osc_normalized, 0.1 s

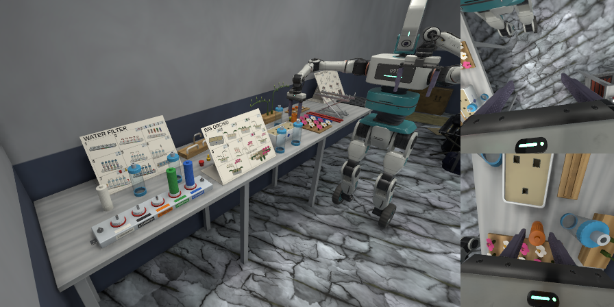R 433 -473 905, 0 0 -100, 0 -100 0, 62. L 406 170 1186, 0 0 -100, 0 100 0, 128. Base. Camera 1883 471 1516, -58 -66 -48, -74 67 -2

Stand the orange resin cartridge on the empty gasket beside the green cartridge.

[-0.005, -0.002, -0.045, 0.000, 0.000, 0.000, 0.04, 0.000, 0.000, 0.000, 0.000, 0.000, 0.000, -1.00, 0.000, 0.000, 0.000]
